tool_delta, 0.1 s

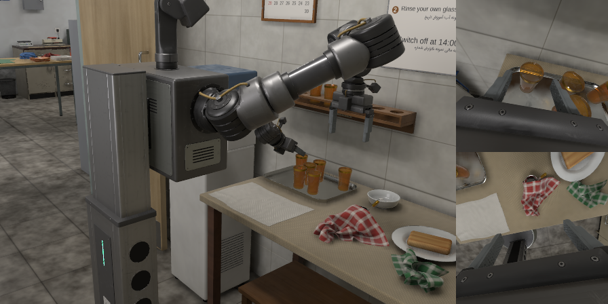R 369 352 1298, 0 100 0, 64 0 -77, 110. L 297 573 1809, 65 53 54, 64 0 -77, 70. Base. Camera 689, 1 31 95, 100 -2 0

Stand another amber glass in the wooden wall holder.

L500500502500500500500 B500500500
